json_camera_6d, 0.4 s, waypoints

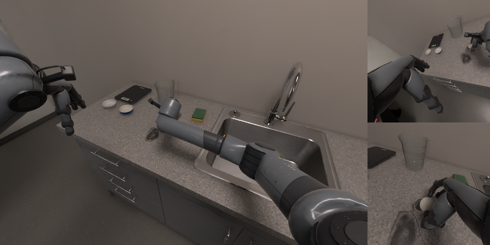R -91 -1 808, -41 60 69, 50 -49 72, 23, tips 17 19 108, 26 73 109, 6 44 67, -13 41 60. L -302 -17 429, 0 77 64, 31 60 -73, 96, tips 17 13 122, 29 -106 123, 6 -107 125, -18 -107 121. Camera 560, 0 -77 -64
{"right": {"position": [-0.091, -0.001, 0.808], "rotation": [-0.768, -0.633, 0.097, 0.495, -0.491, 0.716], "gripper": 0.023, "thumb": [0.017, 0.019, 0.108], "index": [0.026, 0.073, 0.109], "middle": [0.006, 0.044, 0.067], "ring": [-0.013, 0.041, 0.060]}, "left": {"position": [-0.302, -0.017, 0.429], "rotation": [0.950, -0.200, 0.242, 0.314, 0.605, -0.732], "gripper": 0.096, "thumb": [0.017, 0.013, 0.122], "index": [0.029, -0.106, 0.123], "middle": [0.006, -0.107, 0.125], "ring": [-0.018, -0.107, 0.121]}}

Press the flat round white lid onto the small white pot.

{"right": {"position": [-0.099, -0.002, 0.811], "rotation": [-0.768, -0.633, 0.097, 0.495, -0.492, 0.716], "gripper": 0.008, "thumb": [0.018, 0.023, 0.107], "index": [0.026, 0.068, 0.108], "middle": [0.006, 0.044, 0.067], "ring": [-0.013, 0.042, 0.060]}, "left": {"position": [-0.302, -0.017, 0.429], "rotation": [0.949, -0.200, 0.242, 0.314, 0.605, -0.732], "gripper": 0.096, "thumb": [0.017, 0.013, 0.122], "index": [0.029, -0.106, 0.123], "middle": [0.006, -0.107, 0.125], "ring": [-0.018, -0.107, 0.121]}}
